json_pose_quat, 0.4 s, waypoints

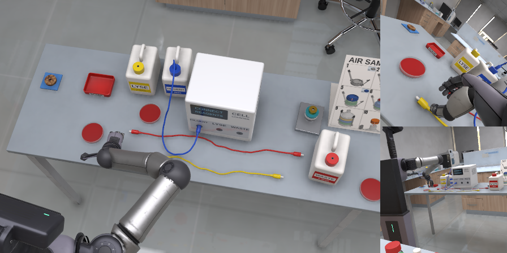R 516 -96 918, 8 15 -99, 98 -20 5, 31, tips 13 18 104, 18 61 105, 3 61 106, -11 61 102. Base. Camera -174 -448 2538, 42 4 -91, -3 -100 -6
{"arm": {"position": [0.516, -0.096, 0.918], "rotation": [0.031, -0.771, -0.631, -0.079], "gripper": 0.031, "thumb": [0.013, 0.018, 0.104], "index": [0.018, 0.061, 0.105], "middle": [0.003, 0.061, 0.106], "ring": [-0.011, 0.061, 0.102]}, "base": [0.000, 0.000, 0.000]}

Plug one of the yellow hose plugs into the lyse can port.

{"arm": {"position": [0.515, -0.086, 0.861], "rotation": [0.038, -0.768, -0.634, -0.089], "thumb": [0.013, 0.017, 0.104], "middle": [0.003, 0.061, 0.105]}}
